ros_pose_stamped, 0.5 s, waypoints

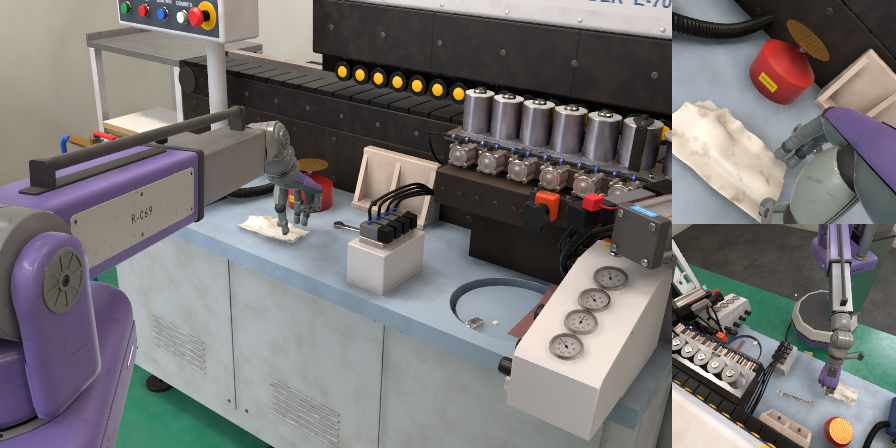R 369 742 66, -2 -2 -100, 61 80 -3, 40, tips 15 20 122, 24 75 123, 6 75 123, -8 31 78, -18 32 70. Camera 297 -590 669, 11 90 -41, 99 -11 2
pose: {position: {x: 0.3694, y: 0.7419, z: 0.0662}, orientation: {x: -0.319, y: -0.947, z: 0.012, w: 0.007}}
gripper: {position: 0.0399}
thumb: {thumb_x: 0.0145, thumb_y: 0.0203, thumb_z: 0.1219}
index: {index_x: 0.0239, index_y: 0.0751, index_z: 0.1228}
middle: {middle_x: 0.0061, middle_y: 0.0753, middle_z: 0.1228}
ring: {ring_x: -0.0082, ring_y: 0.0310, ring_z: 0.0783}
little: {little_x: -0.0179, little_y: 0.0324, little_z: 0.0701}

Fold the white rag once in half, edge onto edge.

pose: {position: {x: 0.3696, y: 0.7414, z: 0.0519}, orientation: {x: -0.320, y: -0.947, z: 0.012, w: 0.006}}
gripper: {position: 0.0402}
thumb: {thumb_x: 0.0147, thumb_y: 0.0200, thumb_z: 0.1219}
index: {index_x: 0.0239, index_y: 0.0752, index_z: 0.1227}
middle: {middle_x: 0.0061, middle_y: 0.0754, middle_z: 0.1227}
ring: {ring_x: -0.0082, ring_y: 0.0308, ring_z: 0.0776}
little: {little_x: -0.0176, little_y: 0.0328, little_z: 0.0710}
